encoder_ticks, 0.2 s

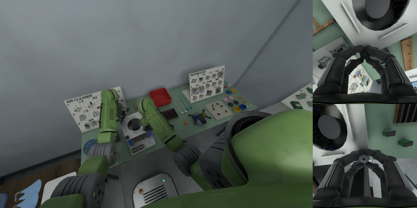R joints -15 -29 80 50 136 125 -118, 448 -100 174, 0 0 -100, -1 -100 0, 2, tips 19 -9 147, 18 9 147, -18 9 147, -18 -9 147. L joints -13 31 8 67 130 134 118, 592 76 175, 0 0 -100, -90 44 0, 3, tips 19 8 147, 18 -11 146, -18 -10 147, -18 11 146. Torso joints 846. Base. Head -21 52. Camera 105 -27 886, 58 -22 -79, -35 -94 0
1878,1718,2956,2614,3594,3474,702,2,19,-9,147,18,9,147,-18,9,147,-18,-9,147,1895,2400,2135,2814,3531,3571,3386,3,19,8,147,18,-11,146,-18,-10,147,-18,11,146,846,0,0,2048,1814,2636

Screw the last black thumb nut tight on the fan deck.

1880,1736,2911,2658,3578,3502,972,0,19,-10,147,18,4,147,-18,4,147,-18,-5,147,1896,2390,2161,2795,3537,3565,3100,0,19,4,147,18,-6,146,-18,-5,147,-18,6,146,846,0,0,2048,1814,2636
